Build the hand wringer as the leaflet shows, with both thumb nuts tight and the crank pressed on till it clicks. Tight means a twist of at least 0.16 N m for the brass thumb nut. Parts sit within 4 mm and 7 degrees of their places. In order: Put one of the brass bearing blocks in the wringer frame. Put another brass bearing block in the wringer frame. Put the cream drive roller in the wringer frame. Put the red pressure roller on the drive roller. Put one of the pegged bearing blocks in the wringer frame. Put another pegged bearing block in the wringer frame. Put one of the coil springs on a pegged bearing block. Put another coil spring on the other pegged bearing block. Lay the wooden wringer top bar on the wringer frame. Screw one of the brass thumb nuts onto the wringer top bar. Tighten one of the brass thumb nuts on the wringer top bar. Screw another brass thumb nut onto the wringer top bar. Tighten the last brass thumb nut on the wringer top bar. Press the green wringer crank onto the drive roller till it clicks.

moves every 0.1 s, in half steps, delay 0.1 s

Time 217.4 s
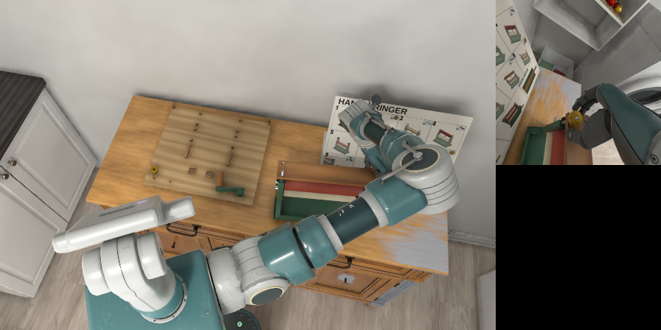C561 R589749386499600502595502469032t516522624i523569625m505568626r490543556l478542551e574648326

R499498497502382501500i500501500r500500501l500500501e481428461
R501498498502380501500m500501500r500499502
R499498497503380499500m500502500l500499501
R496498499503382499500t499501500r500500503l500500503
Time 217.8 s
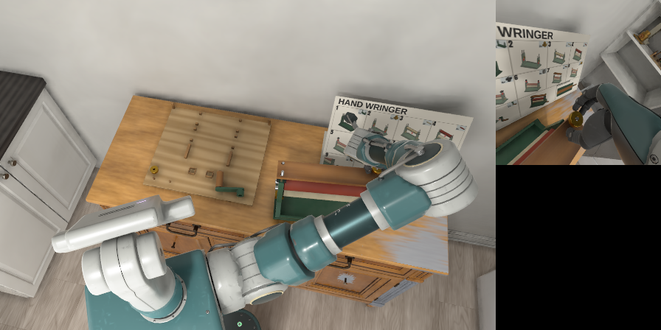C561 R589749386499600501587500549032t516522624i523570625m505569625r490542557l478542552e571636317

R496498499502382501500m501501500r500499504l501498504
R498498499502382501500l500500503
R501498498503382499500r500500502l500500502
R500498500503382499500r500500502l500500502
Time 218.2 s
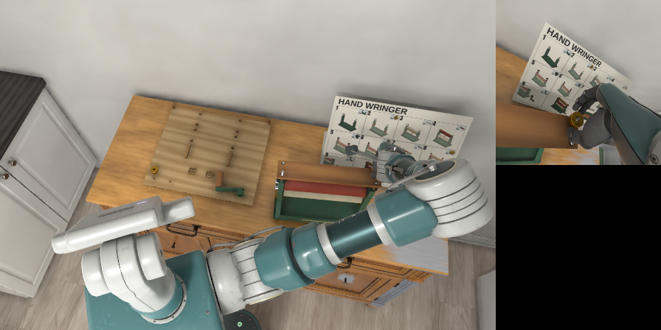C561 R588748386499600501524499597032t515523624i523570625m506570625r490541561l478540556e574638308

R498498499503380499500
R497500501500380500500r500500502
R497500501500382500500r500500502l500500501
R497498501500382500500
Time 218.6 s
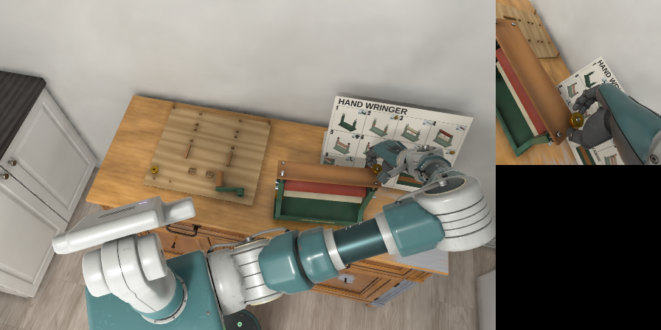C561 R588748385499600501444498583032t515523624i523570625m506570625r490541564l478540558e578648311

R497498501502382501500
R497498501501382498500r500499501l501499501
R496500499501384498500
R499500497501390498500r500499501
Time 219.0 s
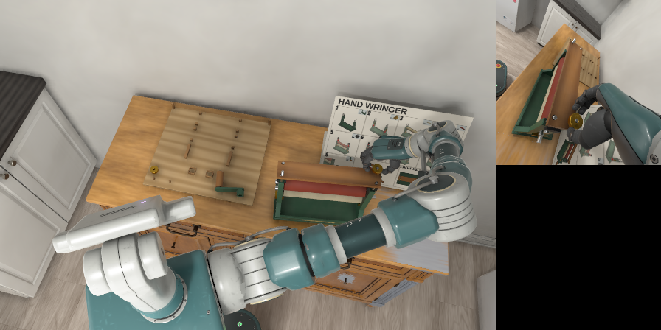C561 R588748386500600502401499516033t515522625i523570625m506570625r490541565l478540559e581666320

R499500496500424500500
R499500496498466499500
hold
R495498494500500500500
